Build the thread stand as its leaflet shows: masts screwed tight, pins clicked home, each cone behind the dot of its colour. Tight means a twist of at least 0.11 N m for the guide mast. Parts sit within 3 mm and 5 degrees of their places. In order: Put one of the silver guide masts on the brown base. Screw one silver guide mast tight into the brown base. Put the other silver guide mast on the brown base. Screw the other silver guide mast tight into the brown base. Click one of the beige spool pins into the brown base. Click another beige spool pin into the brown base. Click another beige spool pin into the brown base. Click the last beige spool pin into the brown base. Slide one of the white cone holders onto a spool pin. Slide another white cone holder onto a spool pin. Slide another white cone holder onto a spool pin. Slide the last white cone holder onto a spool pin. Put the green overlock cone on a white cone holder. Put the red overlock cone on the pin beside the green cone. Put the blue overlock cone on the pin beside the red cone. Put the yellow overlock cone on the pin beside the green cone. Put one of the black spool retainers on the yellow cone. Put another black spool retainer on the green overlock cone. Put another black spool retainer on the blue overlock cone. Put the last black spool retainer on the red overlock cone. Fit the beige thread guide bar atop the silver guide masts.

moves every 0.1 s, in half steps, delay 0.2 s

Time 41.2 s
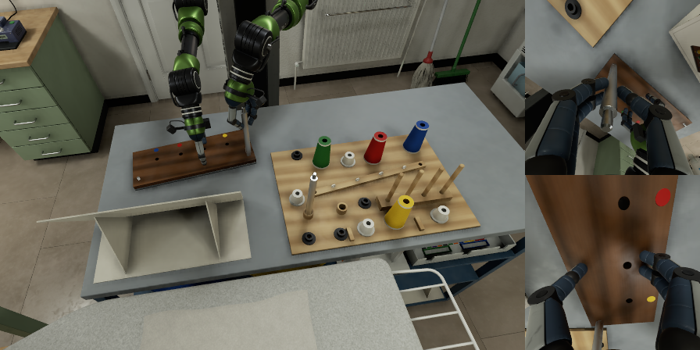C553 R443695424500600500478500598073t500455645i512545646m488546646e437619525 L481661421503600504434505425010t500514647i512487648m488488647e527609511

L501500502500538500500t500479491i500513494m500511494
L501498502500548500500t500476489i500516493m500513493
L501498502500550500500t500482492i500513495m500510495
L502498504500552500500t500481491i500516493m500512494
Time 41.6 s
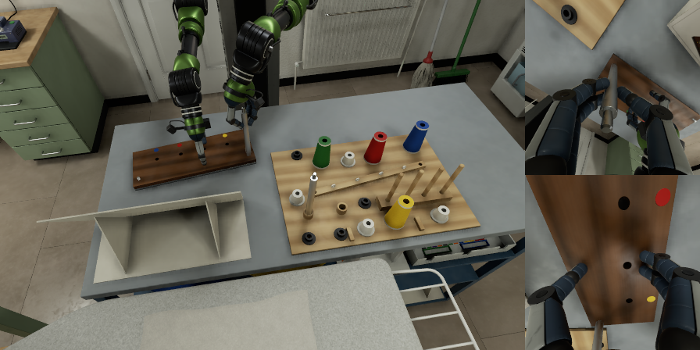C553 R443695424500600500478500598073t500455645i512545646m488546646e437619525 L481662422504600503422505437006t500512645i512488647m488490646e527608510

L502498504500552500500t500479490i500517493m500514494
L502498504500552500500t500481491i500516493m500512494
L502498504501552502500t500479490i500517493m500514494
L502498504501552502500t500480491i500516493m500513494
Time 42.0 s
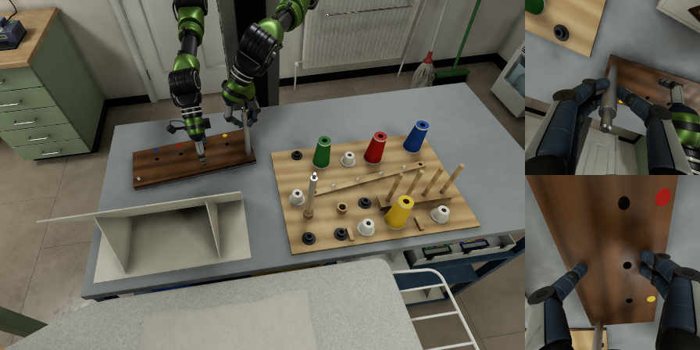C553 R443695424500600500478500598073t500455645i512545646m488546646e437619525 L481662422505600501406505467006t500512645i512488647m488490646e527607507

L502498504501552502500t500482492i500515494m500511495
L502498504500550500500t500481491i500516493m500512494
L502498504500550500500t500482492i500515494m500511495
L503498503500550500500t500483492i500514494
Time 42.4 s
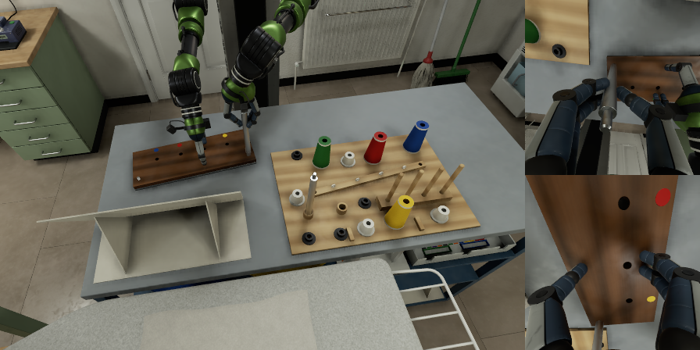C553 R443695424500600500478500598073t500455645i512545646m488546646e437619525 L481662422505600500400505492006t500512645i512488647m488490646e527605504

L503498503502552499500t500482492i500515494
L503498503502552499500t500483492i500514494
L503498503502552499500t500482492i500515494
L503500503500550500500t500480491i500517493m500513494
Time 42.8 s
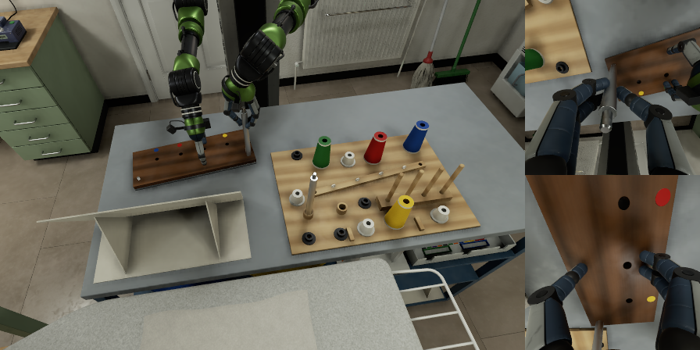C553 R443695424500600500478500598073t500455645i512545646m488546646e437619525 L481662422505600499402505521006t500512645i512488647m488490646e526602500

L503500503500550500500t500483493i500514494m500511496
L503500503500550500500t500482492i500515494m500512495
L503500503501552502500t500480491i500517493m500513494
L503500503501552502500t500478489i500519492m500515493
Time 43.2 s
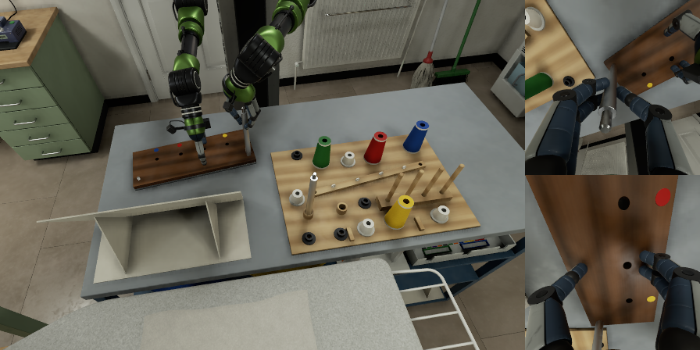C553 R443695424500600500478500598073t500455645i512545646m488545646e437619525 L481662422504600497413505548006t500512645i512488647m488490646e525599496

L503500503500552500500t500480491i500517493m500513494
L503500503500550500500t500483492i500515493m500512495
L503500503502550499500t500481491i500517493m500513494
L503500503502550499500t500482492i500516493m500512495
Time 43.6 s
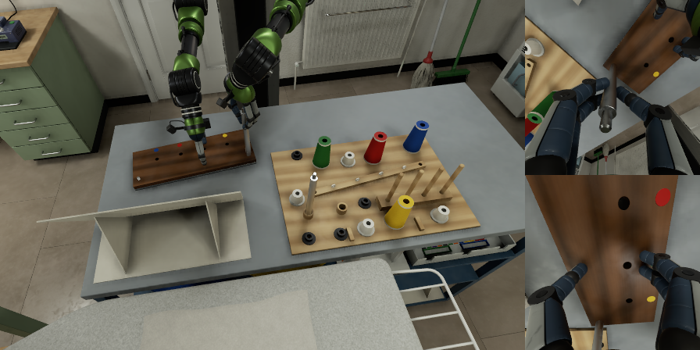C553 R443695424500600500478500598073t500455645i512545646m488546646e437619525 L481662422503600496431505572006t500512645i512488647m488490646e523596492

L503500503502542499500t500481491i500517493m500513494
L503500503500526500500t500483492i500516493m500512495
Lt500484493i500515494m500511495
hold
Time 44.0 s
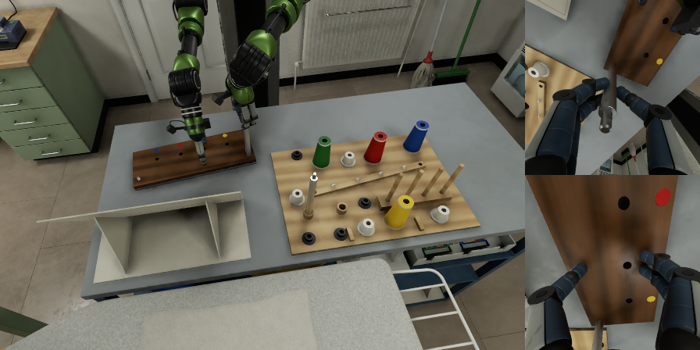C553 R443695424500600500478500598073t500455645i512545646m488546646e437619525 L482662422502600496451504587006t500512645i512488647m488490646e521592489

Lt500482492i500517493m500512495
Lt500480490i500518492m500514494
Lt500484493i500515494m500511495
Lt500494498i500505498m500504498
Lt500501500i500499500m500499500
Lt500502500i500498500m500498500
Lt500503500i500497500m500497500
Lt500504500i500496500m500496500
Lt500513500i500488499m500486500
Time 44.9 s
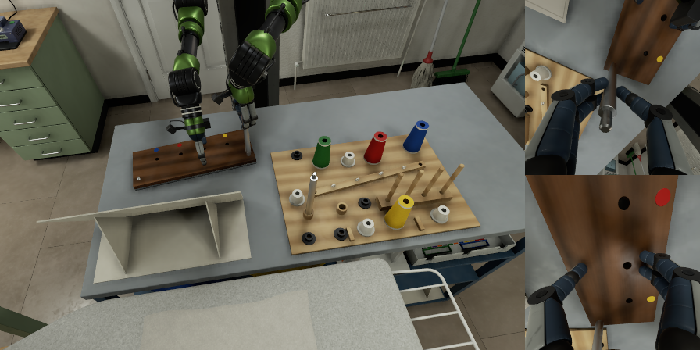C553 R443695424500600500478500598073t500455645i512545646m488546646e437619525 L482662423502600496452504587010t500514646i512485647m488488646e521593489

Li500488499
Li500493500
hold
hold
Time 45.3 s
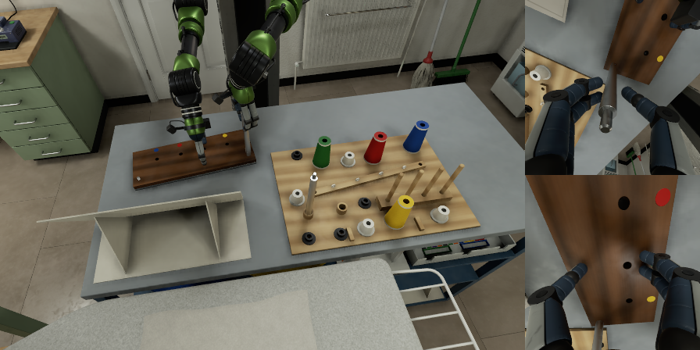C553 R443695424500600500478500598073t500455645i512545646m488546646e437619525 L482662423502600496452504587035t500526646i512474646m488476646e521593489

L502502499505494502500
L501506497509480505500
L501506497507452506500
L499504498503422503500
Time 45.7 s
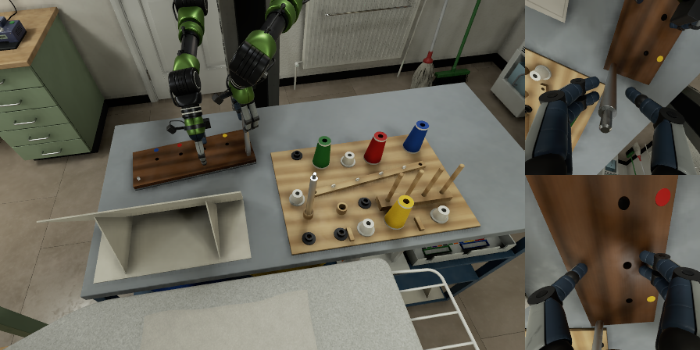C553 R443695424500600500478500598073t500455645i512545646m488546646e437619525 L482662422501600498449502586036t500527646i512474647m488474646e521591488

L500502500501402502500
L501500502500392500500
L499498503500390500500
L499498503500390500500
